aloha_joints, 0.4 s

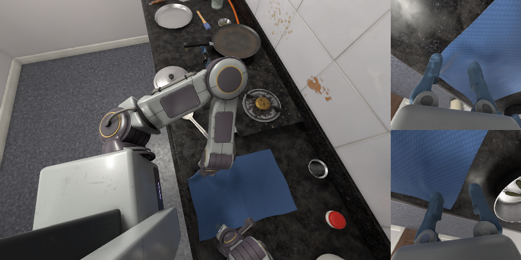R joints 111 12 44 130 45 8 -21, 245 -119 74, -1 0 -100, 62 -79 0, 40. L joints 110 14 45 132 47 9 54, 241 122 75, -1 0 -100, 61 -79 0, 40. Torso joints 572. Base. Camera 173 54 740, 8 35 -93, 97 -23 0
[1.919, 0.236, 0.786, 2.296, 0.814, 0.150, 0.943, 0.56, 1.931, 0.206, 0.771, 2.273, 0.788, 0.133, -0.373, 0.55, 0.572, 0.000, 0.000, 0.000]

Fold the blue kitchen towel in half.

[1.932, 0.291, 0.786, 2.144, 0.826, 0.029, 1.125, 0.56, 1.972, 0.183, 0.737, 2.107, 0.737, -0.012, -0.828, 0.55, 0.572, 0.000, 0.000, 0.000]
